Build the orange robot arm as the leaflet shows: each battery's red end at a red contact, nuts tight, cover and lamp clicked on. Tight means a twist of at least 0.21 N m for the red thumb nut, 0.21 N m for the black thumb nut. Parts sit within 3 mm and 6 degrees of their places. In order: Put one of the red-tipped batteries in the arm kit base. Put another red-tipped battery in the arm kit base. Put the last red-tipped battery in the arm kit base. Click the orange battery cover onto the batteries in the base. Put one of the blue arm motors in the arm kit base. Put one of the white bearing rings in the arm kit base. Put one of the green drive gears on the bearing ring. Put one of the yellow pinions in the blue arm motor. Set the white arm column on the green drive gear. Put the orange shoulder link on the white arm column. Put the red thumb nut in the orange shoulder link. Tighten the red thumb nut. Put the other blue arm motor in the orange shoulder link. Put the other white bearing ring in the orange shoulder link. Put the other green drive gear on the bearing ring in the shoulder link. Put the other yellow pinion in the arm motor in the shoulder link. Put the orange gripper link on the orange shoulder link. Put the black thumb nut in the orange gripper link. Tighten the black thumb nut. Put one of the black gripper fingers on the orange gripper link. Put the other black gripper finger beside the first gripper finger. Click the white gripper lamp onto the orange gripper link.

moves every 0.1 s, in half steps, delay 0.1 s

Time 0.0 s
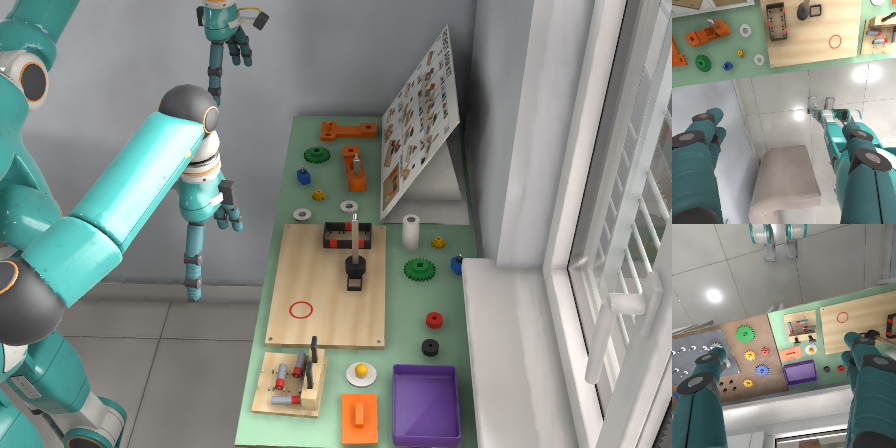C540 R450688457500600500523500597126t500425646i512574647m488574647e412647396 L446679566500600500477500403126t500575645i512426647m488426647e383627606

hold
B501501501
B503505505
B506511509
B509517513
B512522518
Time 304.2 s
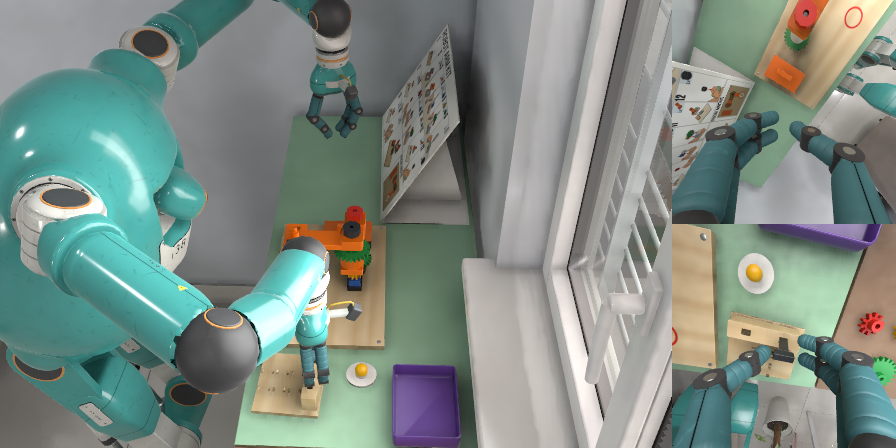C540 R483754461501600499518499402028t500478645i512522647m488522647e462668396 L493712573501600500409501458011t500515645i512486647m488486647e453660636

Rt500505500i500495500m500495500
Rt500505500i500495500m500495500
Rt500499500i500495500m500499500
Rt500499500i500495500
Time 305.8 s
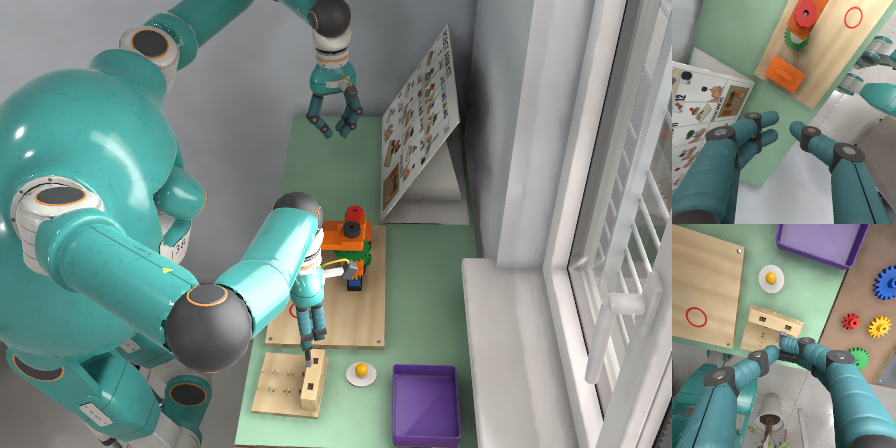C540 R482734466503600497530496405008t500487645i512503642m488520647e462658397 L493712573501600500409501458011t500515645i512486647m488486647e453660636

R480436574494424485500e534460558
R482442573496422483500e527464553
R484440571498422482500
R484438571500420482500
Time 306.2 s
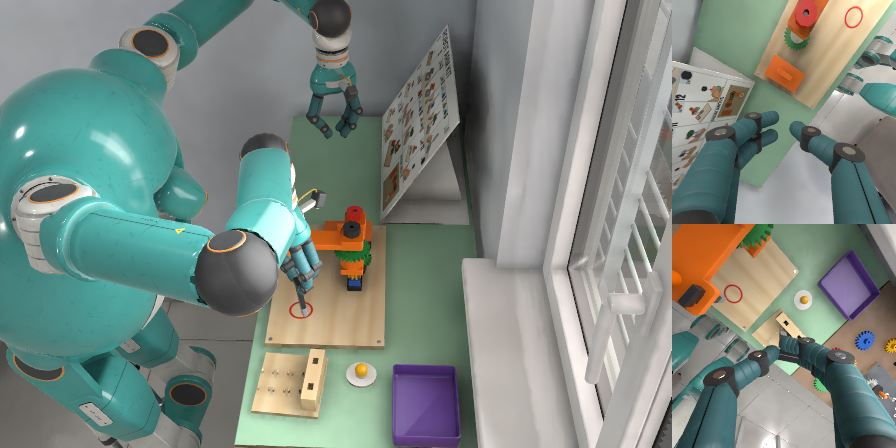C540 R478720481517599498574486434008t500487645i512503642m488520647e469649409 L493712573501600500409501458011t500515645i512486647m488486647e453660636

R485436569504420482500
R484436571506420483500
R484440573508426485500
R484444579509432489500e507482527
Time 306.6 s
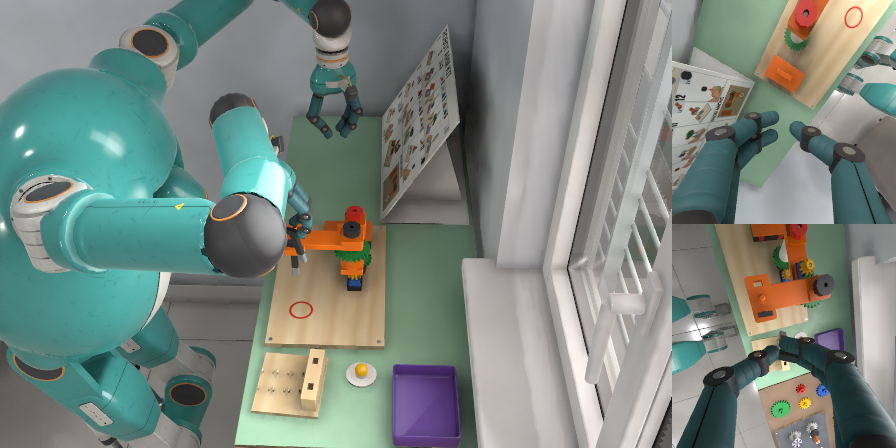C540 R474706497527595513596474486008t500487645i512503642m488520647e470643416 L493712573501600500409500458011t500515645i512486647m488486647e453660636

R486468571509446491500e511494527
R488510553507462493500e520520524
R493538531504478496500e518528518
R497546512
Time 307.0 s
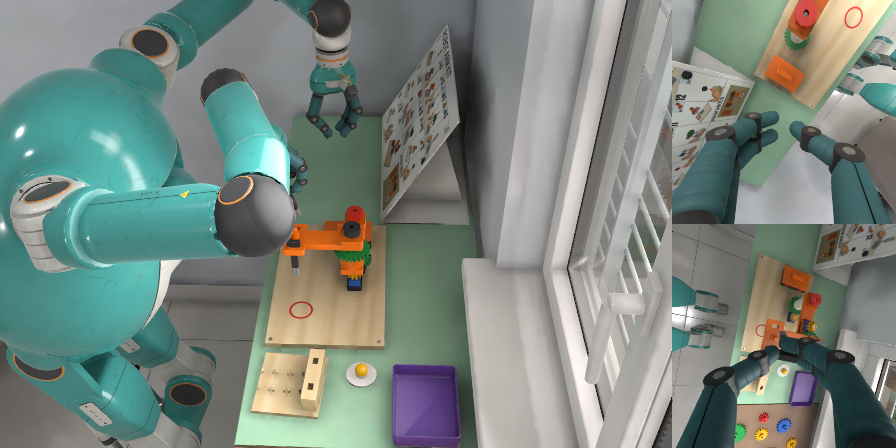C540 R471699512526592530591467524008t500487645i512503642m488520647e473642422 L493712573501600500409501458011t500515645i512486647m488486647e453659636

R500530502502498500500
R500514500
hold
hold
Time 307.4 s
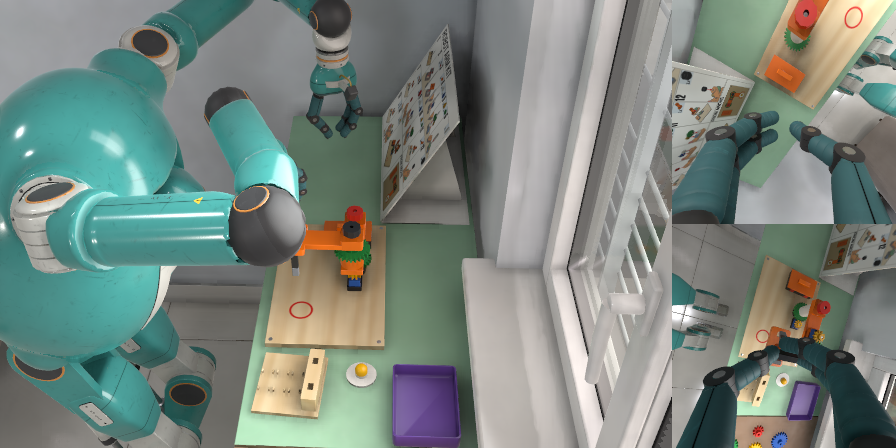C540 R471706514524592532590467527008t500487645i512503642m488520647e475646423 L493712573501600500409501458011t500515645i512486647m488486647e453660636

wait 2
R496502498503502494500
R494504495505504490500
R496506496
R498506498
